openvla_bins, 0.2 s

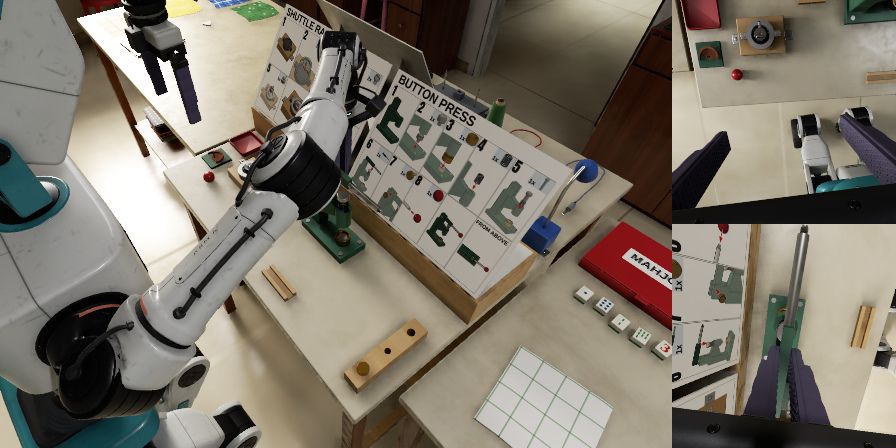R 6 -111 892, 0 66 75, -79 46 -41, 12. L -325 -249 870, 0 66 75, 67 56 -49, 128. Base. Camera 833, 0 -66 -75

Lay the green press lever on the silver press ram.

128 129 129 128 128 128 1 128 128 128 128 128 128 255 128 128 128
